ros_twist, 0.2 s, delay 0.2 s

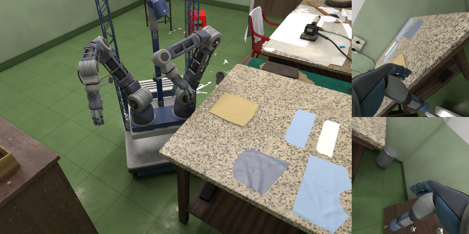R 489 -322 844, 0 0 -100, 100 1 0, 81, tips 13 -8 104, 18 86 105, 3 87 105, -10 87 102. L 428 66 835, 0 -1 -100, -63 -78 0, 76, tips 12 5 105, 17 -83 105, 3 -84 106, -11 -84 102. Camera 1387 -137 1602, -72 13 -68, 20 98 -3

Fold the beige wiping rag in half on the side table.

right_twist: {linear: {x: 0.031, y: 0.174, z: -0.002}, angular: {x: 0.03, y: -0.02, z: 0.23}}
right_gripper: {position: 0.041}
right_thumb: {thumb_x: 0.000, thumb_y: 0.043, thumb_z: 0.002}
right_index: {index_x: 0.000, index_y: -0.042, index_z: 0.001}
right_middle: {middle_x: 0.000, middle_y: -0.044, middle_z: 0.000}
right_ring: {ring_x: 0.000, ring_y: -0.048, ring_z: -0.001}
left_twist: {linear: {x: 0.140, y: 0.041, z: -0.008}, angular: {x: 0.00, y: 0.01, z: 0.23}}
left_gripper: {position: 0.038}
left_thumb: {thumb_x: 0.000, thumb_y: -0.045, thumb_z: 0.002}
left_index: {index_x: 0.000, index_y: 0.040, index_z: 0.001}
left_middle: {middle_x: 0.000, middle_y: 0.046, middle_z: 0.000}
left_ring: {ring_x: 0.000, ring_y: 0.048, ring_z: -0.001}
